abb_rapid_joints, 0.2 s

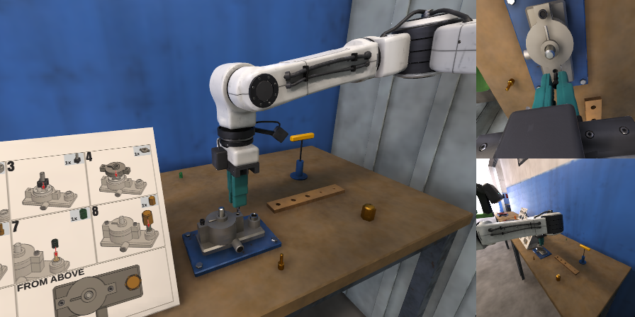R joints 21 94 -99 117 89 -80 0, 755 237 108, -1 0 -100, 99 10 -1, 9. Torso joints 413. Base. Camera 356 364 364, 88 -29 -37, -31 -95 -2
MoveAbsJ [20.6,93.5,-99.5,117.1,89.2,-80.0,0.3], vmax, fine, tool0;
g_MoveTo 9.1;
Set_torso [412.6];
Set_base [0.0,0.0,0.0];

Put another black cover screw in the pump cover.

MoveAbsJ [20.4,93.4,-99.5,117.0,89.1,-80.0,0.5], vmax, fine, tool0;
g_MoveTo 0.1;
